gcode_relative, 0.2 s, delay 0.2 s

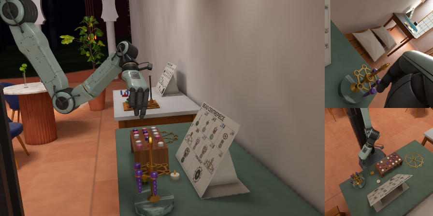R 516 -269 301, -11 -6 -99, 20 -98 3, 22, tips 19 27 149, 20 85 150, 8 53 90, -13 49 80. Camera 400 -1418 594, 17 96 -23, 98 -19 -5

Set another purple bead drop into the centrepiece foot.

G91 G1 X7.6 Y31.0 Z-10.7 A-0.5 B2.2 C6.3 S22.4
